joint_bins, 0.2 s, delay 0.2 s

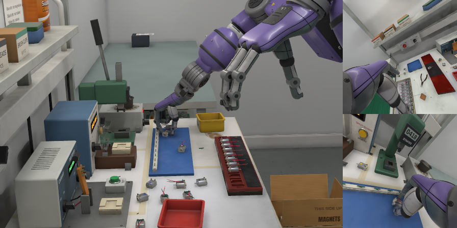R joints -15 98 -3 83 48 -25 85, 406 -632 24, 0 0 -100, 69 -72 0, 12, tips 15 28 125, 15 66 126, 6 43 74, -10 41 66. L joints 94 42 -21 108 53 -115 31, 534 264 370, 0 0 -100, -100 0 0, 96, tips 15 12 123, 21 -106 124, 4 -106 125, -13 -107 122. Torso joints 403. Base. Camera 903 948 570, -30 -91 -28, -95 32 -3

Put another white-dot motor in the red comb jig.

128 128 128 128 128 128 128 0 128 127 127 128 128 128 128 128 128 128 128 128 128 128 128 128 128 128 128 255 128 128 128 128 128 128 128 128 128 128 128 128 128 128 128 128
